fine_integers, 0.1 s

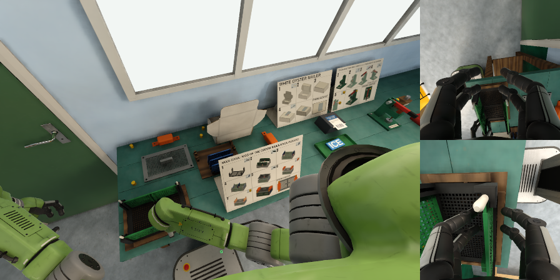R 299 69 866, 11 2 -99, -99 0 -11, 40, tips 19 -28 147, 18 28 146, -18 28 146, -18 -28 147. L 406 454 1032, 0 0 -100, 98 -19 0, 34, tips 19 25 147, 18 -25 147, -18 -25 147, -18 25 147. Base. Head -20 53. Camera 101 -24 1679, 56 -21 -80, -34 -94 0
29942,6899,86604,-21620,21541,-1006,3989,1881,-2802,14659,1842,2787,14637,-1842,2779,14625,-1842,-2770,14667,40556,45416,103177,-24191,-20021,24,3396,1850,2517,14669,1842,-2479,14692,-1842,-2486,14688,-1842,2501,14652,0,0,0,-3498,9315

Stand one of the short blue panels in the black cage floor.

29954,6850,86974,-21619,21540,-1002,4006,1885,-2812,14657,1842,2798,14630,-1842,2780,14634,-1842,-2796,14668,40578,45423,103162,-24191,-20021,31,3442,1850,2576,14667,1842,-2521,14653,-1842,-2549,14605,-1842,2580,14665,0,8,1,-3498,9315
